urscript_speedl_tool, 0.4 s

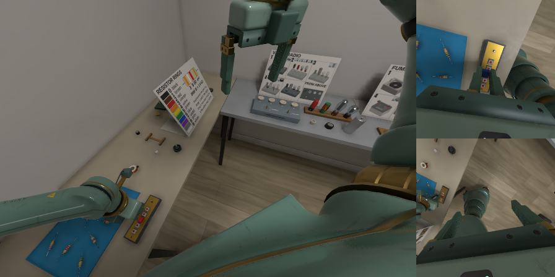R 90 146 281, 0 100 0, 91 0 41, 110. L -250 533 122, 3 99 11, 95 0 -30, 17. Base. Camera 609, 0 77 64, 100 0 0

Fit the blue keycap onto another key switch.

speedl(in_tool([0.000, 0.000, 0.000, 0.00, 0.00, 0.00]), a=5) # right
rq_move(0) # right
speedl(in_tool([-0.003, 0.020, 0.026, -0.01, 0.00, 0.10]), a=5) # left
rq_move(225) # left
set_base([0.000, 0.000, 0.000])
